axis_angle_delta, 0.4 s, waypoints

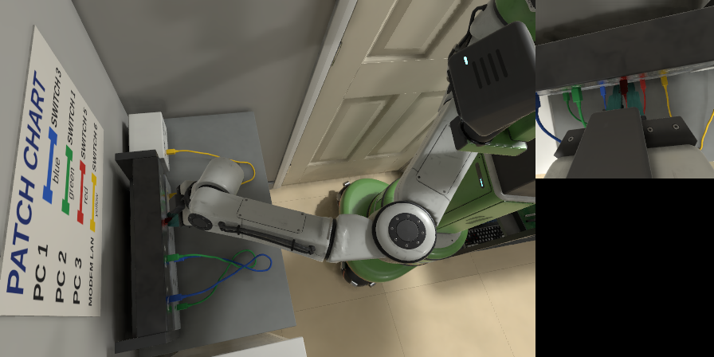R 924 241 161, 50 11 -86, 22 -98 0, 13. Base. Camera 779 457 919, -9 -41 -91, -99 -4 12

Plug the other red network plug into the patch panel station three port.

position: -0.1 -0.1 0.0; rotation: -0.48 0.88 -0.01 0.5; gripper: 2.4
base: 0.0 0.0 0.0
